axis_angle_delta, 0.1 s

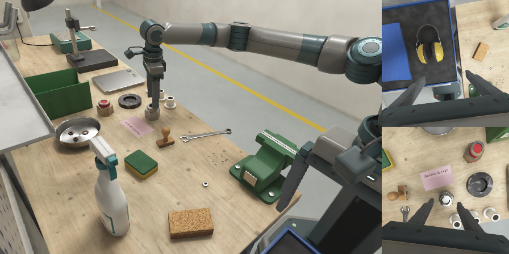R 484 -765 84, 0 0 -100, -34 -94 0, 74. L 631 -63 253, 0 0 -100, 0 -100 0, 128. Camera 937 -60 597, -55 -58 -61, -76 64 8

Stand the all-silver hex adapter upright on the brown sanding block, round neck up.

right position: 0.0 0.0 -1.0; rotation: 0.17 0.15 -0.97 0.3
left position: 0.0 0.0 0.0; rotation: -0.73 -0.68 0.01 0.1
